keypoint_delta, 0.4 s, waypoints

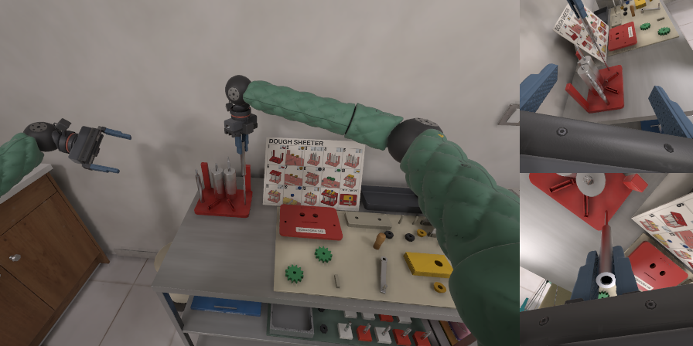R -62 406 707, 0 100 0, 70 0 71, 17. L -446 371 617, 95 31 8, -11 55 -83, 110. Base. Camera 1569, 0 59 81, 100 0 0

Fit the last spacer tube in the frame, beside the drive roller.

R499598500513499511489499487 L500500500500500500500500500 B500500500
